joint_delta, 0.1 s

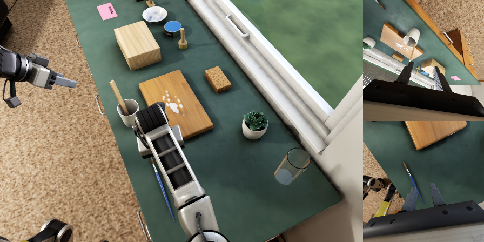R joints 79 60 -74 108 -99 98 12, 439 -289 135, 8 -7 -99, 56 -83 10, 33. L joints 93 31 -74 106 69 -83 61, 510 47 260, 54 -24 -81, 26 96 -12, 50. Torso joints 323. Camera 154 -461 829, 50 21 -84, 35 -94 -3

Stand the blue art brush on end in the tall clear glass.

R472495489514487474501500
